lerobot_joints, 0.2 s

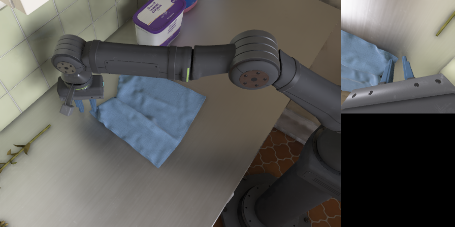R joints -30 67 26 0 87 -101, 691 382 32, 0 0 -100, 76 65 0, 24. Camera 258 660 812, 26 -44 -86, -82 -57 5
{"j1.pos": -29.6, "j2.pos": 66.7, "j3.pos": 25.9, "j4.pos": 0.1, "j5.pos": 87.3, "j6.pos": -101.0, "grip.pos": 22}

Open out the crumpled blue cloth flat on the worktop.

{"j1.pos": -29.7, "j2.pos": 66.9, "j3.pos": 27.0, "j4.pos": 0.0, "j5.pos": 86.4, "j6.pos": -100.2, "grip.pos": 22}
